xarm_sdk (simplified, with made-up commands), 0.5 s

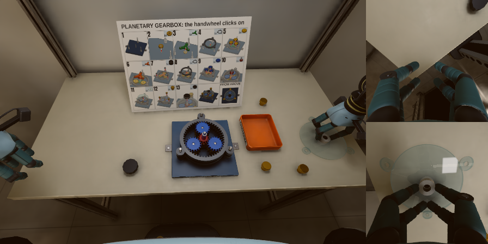R 425 -486 20, 0 0 -100, 3 100 0, 26, tips 19 -21 131, 19 21 131, -19 7 126, -19 -7 126. L 290 369 135, 0 0 -100, -65 -76 0, 28, tips 19 22 131, 19 -23 131, -19 -22 131, -19 21 131. Base. Head -1 56. Camera 123 -2 539, 56 -1 -83, -2 -100 0
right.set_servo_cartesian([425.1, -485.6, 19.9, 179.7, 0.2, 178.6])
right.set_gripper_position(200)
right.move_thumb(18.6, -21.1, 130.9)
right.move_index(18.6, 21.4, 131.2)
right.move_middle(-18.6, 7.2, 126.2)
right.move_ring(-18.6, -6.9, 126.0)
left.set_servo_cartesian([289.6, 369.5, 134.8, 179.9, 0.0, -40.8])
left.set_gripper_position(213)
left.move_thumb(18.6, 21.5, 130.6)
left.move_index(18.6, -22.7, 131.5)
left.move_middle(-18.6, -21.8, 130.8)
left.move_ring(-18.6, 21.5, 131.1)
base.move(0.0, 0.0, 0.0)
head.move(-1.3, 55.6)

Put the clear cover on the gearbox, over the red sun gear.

right.set_servo_cartesian([420.2, -444.3, 73.2, 179.7, 0.1, 189.4])
right.set_gripper_position(88)
right.move_thumb(18.6, -6.5, 126.1)
right.move_index(18.6, -0.4, 123.3)
right.move_middle(-18.6, 2.1, 124.2)
right.move_ring(-18.6, -2.3, 124.0)
left.set_servo_cartesian([289.3, 369.4, 134.9, 179.9, 0.0, -40.8])
left.set_gripper_position(215)
left.move_thumb(18.6, 22.3, 130.6)
left.move_index(18.6, -22.8, 131.4)
left.move_middle(-18.6, -22.0, 130.9)
left.move_ring(-18.6, 21.5, 131.0)
base.move(0.1, 0.1, 0.0)
